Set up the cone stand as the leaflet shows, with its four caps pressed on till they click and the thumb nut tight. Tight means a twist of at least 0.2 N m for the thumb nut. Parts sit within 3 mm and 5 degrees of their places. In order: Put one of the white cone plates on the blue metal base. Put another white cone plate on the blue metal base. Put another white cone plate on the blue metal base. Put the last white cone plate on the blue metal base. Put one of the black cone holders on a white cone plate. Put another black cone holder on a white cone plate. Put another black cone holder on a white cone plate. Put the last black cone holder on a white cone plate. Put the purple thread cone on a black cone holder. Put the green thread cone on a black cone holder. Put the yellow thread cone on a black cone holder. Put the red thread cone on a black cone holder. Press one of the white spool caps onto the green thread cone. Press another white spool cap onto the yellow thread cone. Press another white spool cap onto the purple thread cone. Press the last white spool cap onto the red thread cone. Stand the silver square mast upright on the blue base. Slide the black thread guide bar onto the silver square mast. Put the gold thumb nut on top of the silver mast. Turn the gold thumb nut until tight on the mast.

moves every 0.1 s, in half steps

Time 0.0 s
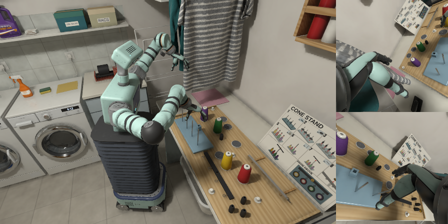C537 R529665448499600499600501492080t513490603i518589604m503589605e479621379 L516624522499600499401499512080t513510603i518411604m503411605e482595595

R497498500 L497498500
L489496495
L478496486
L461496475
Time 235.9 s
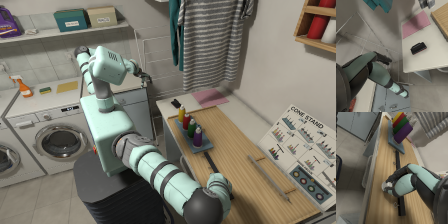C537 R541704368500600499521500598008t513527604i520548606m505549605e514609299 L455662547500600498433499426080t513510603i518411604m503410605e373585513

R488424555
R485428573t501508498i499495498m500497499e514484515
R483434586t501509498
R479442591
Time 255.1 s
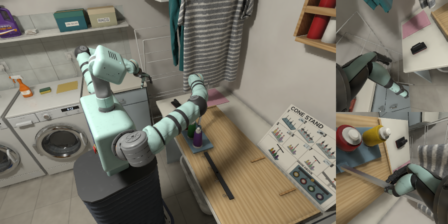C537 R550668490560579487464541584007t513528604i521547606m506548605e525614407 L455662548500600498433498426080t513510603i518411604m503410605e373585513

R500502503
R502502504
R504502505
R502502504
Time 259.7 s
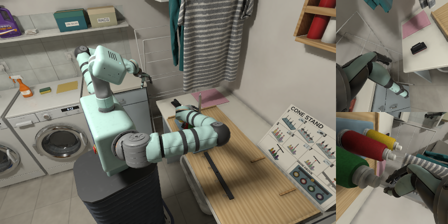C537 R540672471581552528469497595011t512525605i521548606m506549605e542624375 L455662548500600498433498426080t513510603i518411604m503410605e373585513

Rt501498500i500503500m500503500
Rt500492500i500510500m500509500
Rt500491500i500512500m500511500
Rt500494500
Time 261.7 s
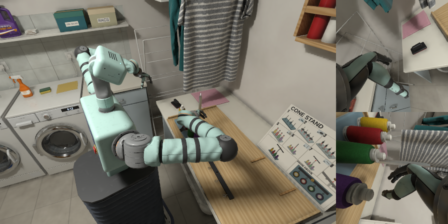C537 R547672449572569508507481598032t513517605i521562606m506562605e544627358 L455662548500600498433499426080t513510603i518411604m503410605e373585513

R541520463509528519500
R537520462509530519500e499512474
R531520461510530520500e497508476
R527520458510528520500e497508473
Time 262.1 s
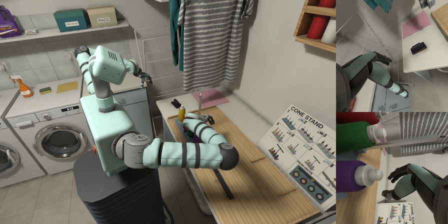C537 R554678441561579499532477592032t513517605i521562606m506562605e544629351 L455662548500600498433499426080t513510603i518411604m503410605e373585513

R526520457510528520500
R521520454509528519500
R516520450509528519500
R510518448510530520500
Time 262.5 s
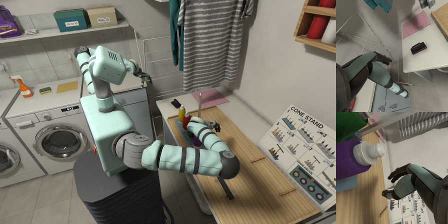C537 R558683431547588493554477581032t513517605i521562606m506562605e543632344 L455662548500600498433499426080t513510603i518411604m503410605e373585512

R506518447510530520500
R501518447509528519500
R498518444509528519500
R495520445510528520500e490494463
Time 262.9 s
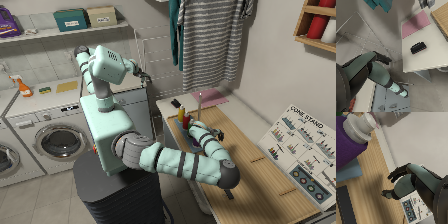C537 R558687421533594492572480567032t513517605i521562606m506562605e540633336 L455662547500600498433499426080t513510603i518411604m503410605e373585512

R492520443509528521500
R491520440508528520500
R488522437509528519500
R489522433510528520500
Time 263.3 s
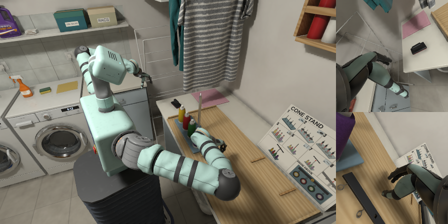C537 R555693407515599494588489546032t513517605i521562606m506562605e537631326 L455662547500600498433498426080t513510603i518411604m503410605e373585513

R490524429508528520500
R491522434507524517500
R492516445505518513500
R494508464503512507500
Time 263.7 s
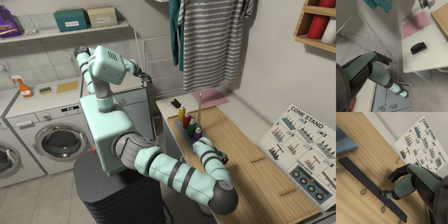C537 R553698394501600499596499529032t513517605i521562606m506562605e531629316 L455662547500600498433499426080t513510603i518411604m503410605e373585513

R496502485500506503500
hold
R500498500
hold
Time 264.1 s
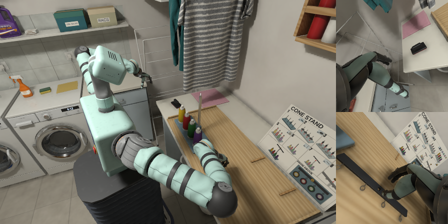C537 R553699392500600499597501526032t513517605i521562606m506562605e531628315 L455662547500600498433498426080t513510603i518411604m503410605e373585513

R498506499t500498500i499502500m499502500
R498520499
R498532499
R497540500
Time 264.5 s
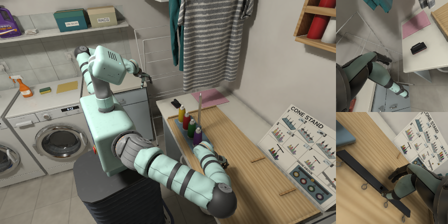C537 R553703392500600499597501526036t513515605i520564606m505564605e531631315 L455662547500600498433499426080t513510603i518411604m503410605e373585513

R497540500
R498530499
R497516498
R498504499
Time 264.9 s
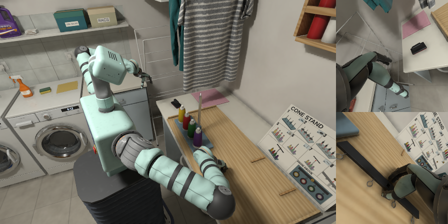C537 R552710392500600499597501526036t513515605i520564606m505564605e531636317 L455662547500600498433499426080t513510603i518411604m503410605e373585513

hold
hold
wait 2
R497498500
hold
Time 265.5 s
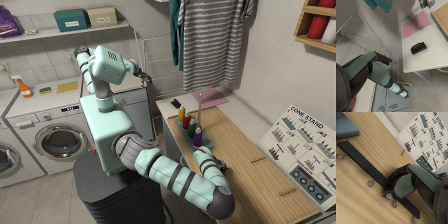C537 R552711393500600499597501526036t513515605i520564606m505564605e531636317 L455662547500600498433499426080t513510603i518411604m503410605e373585513

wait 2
Rt500506500i500494500m500495500
R500498500
Rt500506500i500494500m500495500
Rt500505500i500493500m500495500
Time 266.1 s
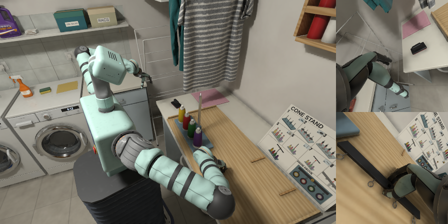C537 R552711393500600499597501526026t513520605i520558606m505559605e531637317 L455662547500600498433499426080t513510603i518411604m503410605e373585513

Rt500505500i500494500m500495500
Rt500504500i500493500m500495500
Rt500499500i500498500m500495500
Rt500505499i500496499m500498499
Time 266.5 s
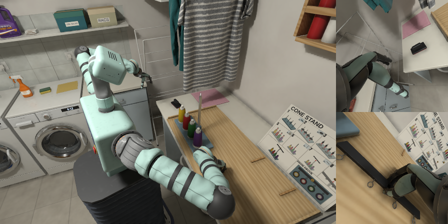C537 R553711393500600499597500526019t513522605i520554606m505554606e531637317 L455662547500600498433499426080t513510603i518411604m503410605e373585513

Rt501514496i499493497m500496498
Rt502522493i499490496m500493496
Rt502523492i498489496m500492496
Rm500491496
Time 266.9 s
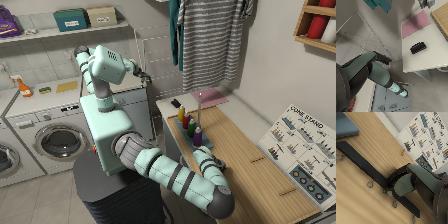C537 R553711393500600499597501526017t513524604i520553605m505554605e531637317 L455662547500600498433499426080t513510603i518411604m503410605e373585513

hold
hold
R498486499
R500470497
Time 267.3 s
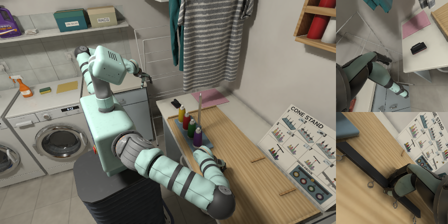C537 R552709393500600499597501526016t513524604i520553606m506554605e531636317 L455662547500600498433499426080t513510603i518411604m503410605e373585513

R500446497e502460494
R501424498
R498404503
R492394511
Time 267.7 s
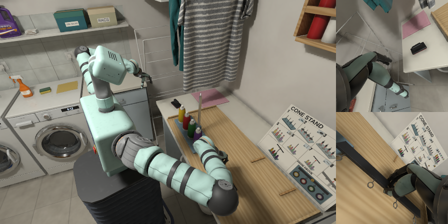C537 R552691393500600499597500526016t513524604i520553606m506554605e531626315 L455662547500600498433499426080t513510603i518411604m503410605e373585513

R486396520
R483400530
R479404544500498500500
R473410555
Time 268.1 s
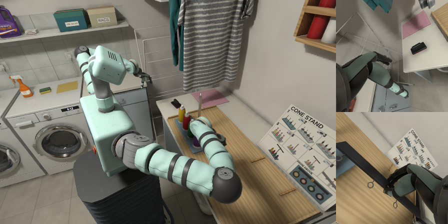C537 R548670401500600500596500527016t513524604i520553606m506554605e533617319 L455662547500600498433499426080t513510603i518411604m503410605e373585513

R467420563
R463430569
R461436575
R464442578
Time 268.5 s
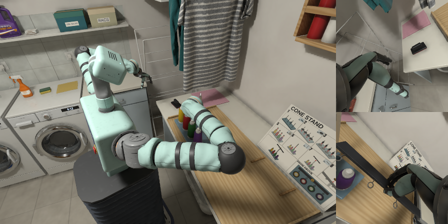C537 R541655418500600499596500527016t513524604i520553606m506554605e540610336 L455662547500600498433498426080t513510603i518411604m503410605e373585513

R470444579500498500500
R473446582502498501500t504521492
R479444584
R487442584
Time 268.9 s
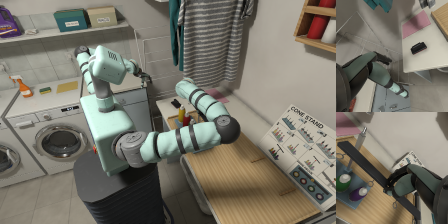C537 R536644437499600499596501527016t514524604i520553606m506554605e541601356 L455662548500600498433499426080t513510603i518411604m503410605e373585513

R495444585
R503446586
R507448586503498500500
R510452586t501520493i499488496
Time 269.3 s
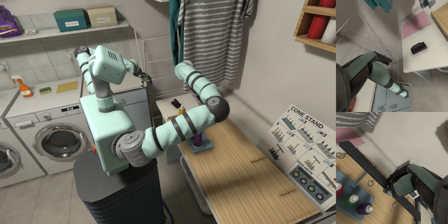C537 R536634454499600499596501528016t514525604i520554606m506554605e537595375 L455662548500600498433499426080t513510603i518411604m503410605e373585513

R512460587
R512474583
R509500556
R506524526
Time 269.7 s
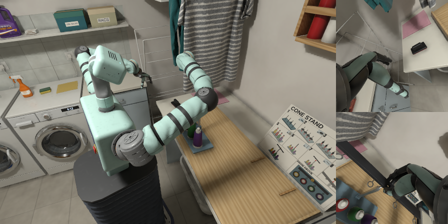C537 R539630473499600499596501528016t514524604i521553606m506554605e531595391 L455662548500600498433498426080t513510603i518411604m503410605e373585513

R505520506e505528511
Re503514507
R501498496
hold
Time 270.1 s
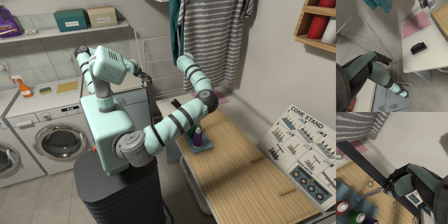C537 R539632473499600500596501528016t514524604i521553606m506554605e532598392 L455662547500600498433499426080t513510603i518411604m503410605e373585512

hold
hold
hold
R500498493
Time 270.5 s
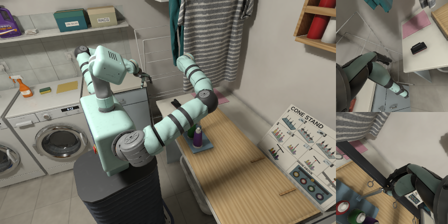C537 R539632473499600500596501528016t514524604i521553606m506554605e532598392 L455662548500600498433498426080t513510603i518411604m503410605e373585512

hold
hold
hold
hold
R498502499500498497500
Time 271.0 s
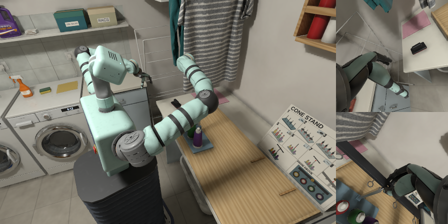C537 R539632473499600500596501528016t514524604i521553606m506554605e532598392 L455662548500600498433499426080t513510603i518411604m503410605e373585512

R498508499501496496500
R498508496501496498500
R499506494
R498504496
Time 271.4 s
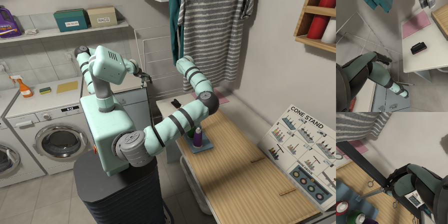C537 R539634473501600500595499530016t514524604i521553606m506554605e533600392 L455662548500600498433498426080t513510603i518411604m503410605e373585512

R500502497
R500504497
R498504496
hold
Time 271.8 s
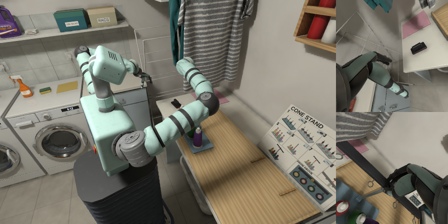C537 R539636473501600500595499530016t514524604i521553606m506554605e533601392 L455662548500600498433498426080t513510603i518411604m503410605e373585512

R500498497
hold
hold
R498502496
R500506497
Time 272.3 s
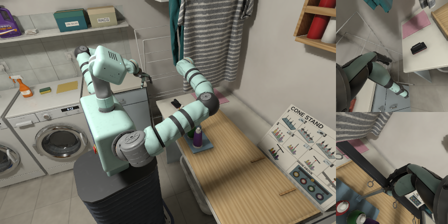C537 R539637473501600500595499530016t514524604i521553606m506554605e533601392 L455662548500600498433499426080t513510603i518411604m503410605e373585512

R500508497
R498508496
R497508498
R497508498
